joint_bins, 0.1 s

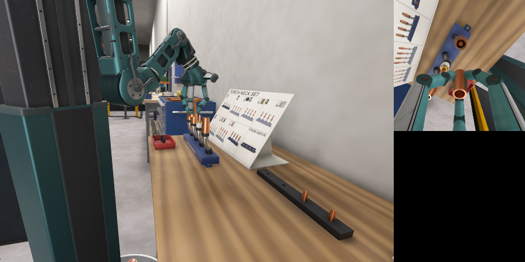R joints -80 -1 134 -25 -99 -151, 175 287 187, 0 0 -100, -77 -64 0, 23, tips 0 -18 152, 17 10 151, -18 10 151. Torso joints 813. Base. Camera 415 -341 283, -32 91 -26, 94 34 4

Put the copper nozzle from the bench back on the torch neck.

129 134 124 128 126 127 13 128 128 128 128 128 128 128 128 128 128 128 128 128
